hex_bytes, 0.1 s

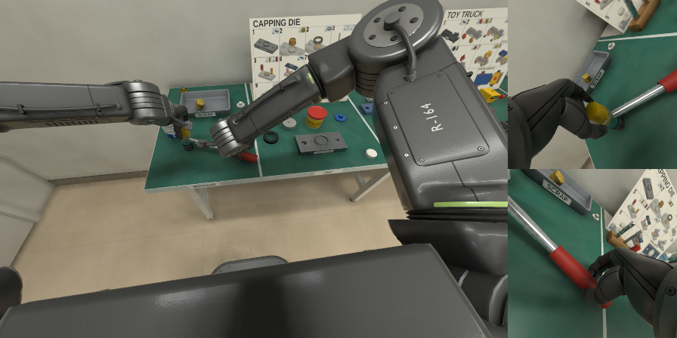R -44 451 359, 0 100 0, 22 0 97, 22, tips 12 21 104, 19 56 105, 5 55 105, -9 36 47, -18 35 42. L -221 383 398, -16 98 7, -10 6 -99, 27, tips 13 -12 104, 13 -67 105, 5 -36 62, -8 -34 56, -18 -32 50. Base. Camera 480, 0 84 55, 100 0 0

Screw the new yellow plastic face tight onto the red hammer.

800800800800800800EA4800800800800800800800800800800800800800800800800800800800800800BD28007E680080081A800800800800800800800800800800800800800
